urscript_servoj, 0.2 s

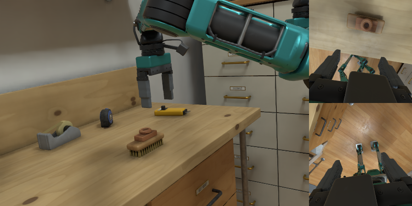R joints 109 3 -79 78 -73 104 -100, 406 55 216, 0 0 -100, 0 -100 0, 94. L joints -12 117 10 88 116 -87 47, 395 501 162, 0 0 -100, 71 -71 0, 92. Torso joints 155. Camera -437 601 327, 97 -10 -20, -13 -99 -11
servoj([1.9026, 0.0459, -1.3856, 1.3685, -1.2754, 1.8232, -1.7497]) # right
rq_move(0) # right
servoj([-0.2172, 2.0367, 0.1720, 1.5328, 2.0260, -1.5202, 0.8284]) # left
rq_move(5) # left
set_torso([0.155])

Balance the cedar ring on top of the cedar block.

servoj([1.9027, 0.0462, -1.3858, 1.3695, -1.2760, 1.8226, -1.7494]) # right
servoj([-0.2137, 2.0380, 0.1721, 1.5357, 2.0301, -1.5280, 0.8309]) # left
rq_move(1) # left
